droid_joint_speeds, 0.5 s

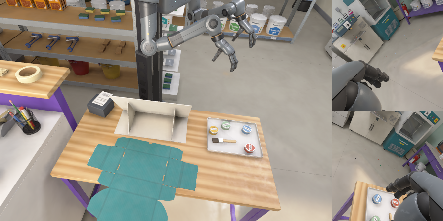R joints 4 17 -28 124 -3 -88 34, 503 -139 1149, 0 0 -100, 100 0 0, 96, tips 17 -13 122, 29 106 123, 6 107 125, -18 107 121. L joints -1 12 -21 124 -3 -84 24, 501 176 1134, 0 0 -100, -100 0 0, 96, tips 17 13 122, 29 -106 123, 6 -107 125, -18 -107 121. Torso joints 922. Base. Camera 747 -1087 1752, -36 58 -73, 83 56 3

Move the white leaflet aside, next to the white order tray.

[0.00, 0.00, 0.00, 0.00, 0.00, 0.00, 0.00, 0.00, 0.000, 0.000, 0.000, 0.000, 0.000, 0.000, 0.000, 0.000, 0.000, 0.000, 0.000, 0.000, 0.00, 0.00, 0.00, 0.00, 0.00, 0.00, 0.00, 0.00, 0.000, 0.000, 0.000, 0.000, 0.000, 0.000, 0.000, 0.000, 0.000, 0.000, 0.000, 0.000, 0.000, 0.113, -0.018, -0.642]
